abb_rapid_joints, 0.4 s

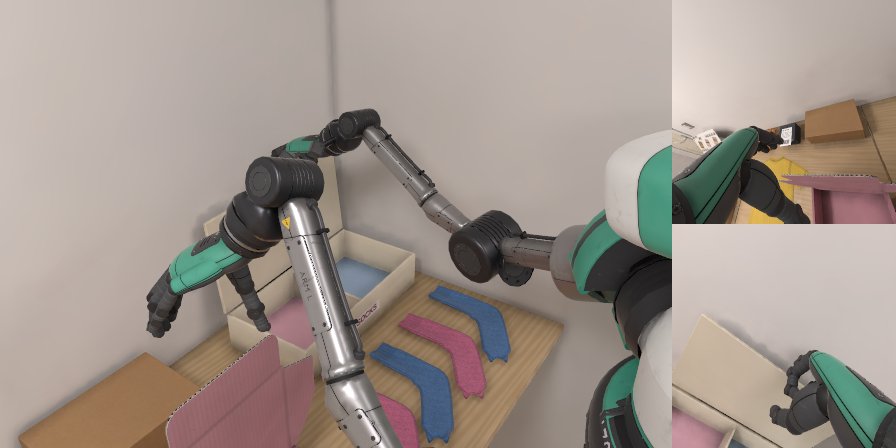R joints 53 42 19 57 21 -67 -12, 577 -678 315, 23 -11 -97, 86 -44 26, 37, tips 15 26 125, 19 35 73, 4 122 122, -9 33 67, -20 34 63. L joints 77 -16 -35 71 10 -110 40, 549 -95 430, 0 0 -100, -100 0 0, 96, tips 15 12 123, 21 -106 124, 4 -106 125, -13 -107 122, -28 -104 102. Torso joints 322. Base. Camera 300 486 913, 14 -85 -50, -99 -15 -3
T_ROB_R: MoveAbsJ [53.2,41.9,19.2,56.9,21.0,-67.0,-12.2], vmax, fine, tool0;
T_ROB_R: g_MoveTo 37.4;
T_ROB_R: Set_thumb [15.3,26.0,124.7];
T_ROB_R: Set_index [19.4,34.7,73.1];
T_ROB_R: Set_middle [3.6,122.1,122.0];
T_ROB_R: Set_ring [-8.7,33.0,67.5];
T_ROB_R: Set_little [-19.5,33.5,62.9];
T_ROB_L: MoveAbsJ [77.0,-16.5,-34.8,70.6,9.7,-109.7,40.3], vmax, fine, tool0;
T_ROB_L: g_MoveTo 96.0;
T_ROB_L: Set_thumb [15.1,12.0,123.1];
T_ROB_L: Set_index [21.1,-105.7,124.2];
T_ROB_L: Set_middle [4.0,-106.2,125.3];
T_ROB_L: Set_ring [-12.5,-106.9,121.5];
T_ROB_L: Set_little [-28.1,-104.4,102.2];
Set_torso [321.8];
Set_base [0.0,0.0,0.0];

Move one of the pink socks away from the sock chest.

T_ROB_R: MoveAbsJ [32.4,37.8,31.4,82.9,22.0,-79.0,-6.8], vmax, fine, tool0;
T_ROB_R: g_MoveTo 46.8;
T_ROB_R: Set_thumb [15.3,15.3,124.7];
T_ROB_R: Set_index [20.6,76.3,125.2];
T_ROB_R: Set_middle [3.6,77.4,125.2];
T_ROB_R: Set_ring [-12.0,76.1,121.0];
T_ROB_R: Set_little [-27.0,76.5,108.7];
T_ROB_L: MoveAbsJ [77.0,-16.4,-34.8,70.6,9.7,-109.6,40.3], vmax, fine, tool0;
Set_base [0.0,0.1,0.0];
